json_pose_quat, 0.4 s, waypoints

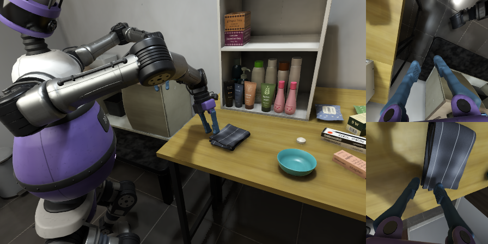R 572 -102 47, 13 -32 -94, 37 -86 34, 34. L 430 175 166, 0 0 -100, -99 14 0, 32. Camera 334 -808 510, 15 86 -49, 96 -24 -12
{"right": {"position": [0.572, -0.102, 0.047], "rotation": [0.171, 0.965, 0.196, 0.034], "gripper": 0.034}, "left": {"position": [0.430, 0.175, 0.166], "rotation": [0.001, -0.656, 0.755, 0.000], "gripper": 0.032}}

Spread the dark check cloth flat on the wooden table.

{"right": {"position": [0.572, -0.106, 0.024], "rotation": [0.171, 0.966, 0.191, 0.033], "gripper": 0.026}, "left": {"position": [0.430, 0.175, 0.165], "rotation": [0.000, -0.655, 0.756, 0.001]}}
